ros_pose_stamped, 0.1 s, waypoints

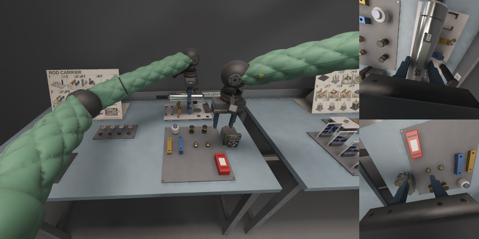R 588 -182 164, 0 -1 -100, -4 100 -1, 54. L 861 -56 145, 0 0 -100, 100 3 0, 44. Base. Head 0 38. Camera 152 -3 538, 78 0 -62, 0 -100 0
right_pose: {position: {x: 0.5884, y: -0.1818, z: 0.1643}, orientation: {x: -0.019, y: 1.000, z: -0.003, w: 0.000}}
right_gripper: {position: 0.0544}
left_pose: {position: {x: 0.8613, y: -0.0564, z: 0.1453}, orientation: {x: -0.696, y: -0.718, z: 0.000, w: 0.003}}
left_gripper: {position: 0.0436}
base: {forward: 0.0000, left: 0.0000, turn_left: 0.000}
head: {pan: -0.003, tilt: 0.658}

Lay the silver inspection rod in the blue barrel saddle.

right_pose: {position: {x: 0.5884, y: -0.1810, z: 0.1645}, orientation: {x: -0.023, y: 1.000, z: 0.001, w: -0.001}}
left_pose: {position: {x: 0.8899, y: -0.1055, z: 0.1530}, orientation: {x: -0.696, y: -0.718, z: 0.002, w: 0.002}}
left_gripper: {position: 0.0336}
base: {forward: -0.0002, left: -0.0001, turn_left: 0.000}
head: {pan: -0.006, tilt: 0.656}
